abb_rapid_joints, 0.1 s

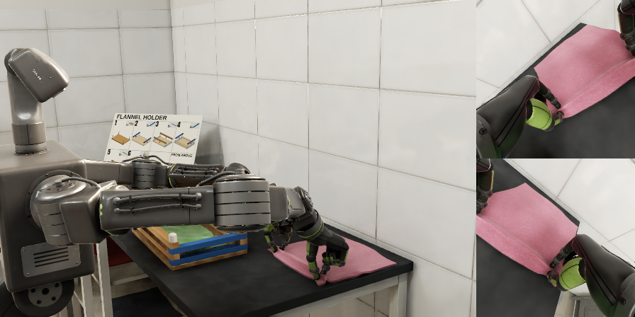R joints 100 47 -115 91 -112 43 -124, 596 -235 16, 1 7 -100, 100 6 1, 2, tips 15 30 123, 17 48 123, 6 44 69, -10 40 61, -21 39 55. L joints 76 9 -78 74 44 -71 61, 602 -44 16, 1 -7 -100, -99 12 -2, 0, tips 15 -32 124, 17 -51 123, 6 -44 64, -9 -40 57, -21 -41 52. Torso joints 305. Base. Camera -138 -1168 549, 47 85 -21, 87 -49 -3
T_ROB_R: MoveAbsJ [100.2,47.2,-115.1,91.2,-112.3,43.0,-124.2], vmax, fine, tool0;
T_ROB_R: g_MoveTo 1.6;
T_ROB_R: Set_thumb [15.2,29.5,123.3];
T_ROB_R: Set_index [17.3,48.4,123.1];
T_ROB_R: Set_middle [6.3,43.8,68.8];
T_ROB_R: Set_ring [-9.6,39.9,60.8];
T_ROB_R: Set_little [-20.9,39.4,55.2];
T_ROB_L: MoveAbsJ [75.7,9.2,-78.2,74.3,43.5,-71.1,61.2], vmax, fine, tool0;
T_ROB_L: g_MoveTo 0.5;
T_ROB_L: Set_thumb [15.2,-32.0,123.6];
T_ROB_L: Set_index [16.9,-51.4,123.3];
T_ROB_L: Set_middle [6.4,-43.6,64.0];
T_ROB_L: Set_ring [-9.5,-40.5,57.5];
T_ROB_L: Set_little [-21.3,-40.6,52.1];
Set_torso [305.0];
Set_base [0.0,0.0,0.0];

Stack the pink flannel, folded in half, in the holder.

T_ROB_R: MoveAbsJ [100.0,47.1,-115.1,91.0,-112.5,42.9,-124.2], vmax, fine, tool0;
T_ROB_R: g_MoveTo 0.0;
T_ROB_R: Set_thumb [17.2,49.1,117.3];
T_ROB_R: Set_index [20.4,32.8,116.1];
T_ROB_R: Set_middle [6.3,43.8,65.8];
T_ROB_R: Set_ring [-9.7,40.4,58.1];
T_ROB_R: Set_little [-20.9,39.9,53.2];
T_ROB_L: MoveAbsJ [75.5,9.2,-78.3,74.2,43.5,-71.0,61.2], vmax, fine, tool0;
T_ROB_L: g_MoveTo 0.0;
T_ROB_L: Set_thumb [17.3,-51.1,116.5];
T_ROB_L: Set_index [19.9,-35.2,116.2];
T_ROB_L: Set_middle [6.3,-44.1,63.4];
T_ROB_L: Set_ring [-10.5,-41.4,56.8];
T_ROB_L: Set_little [-21.1,-40.8,51.8];
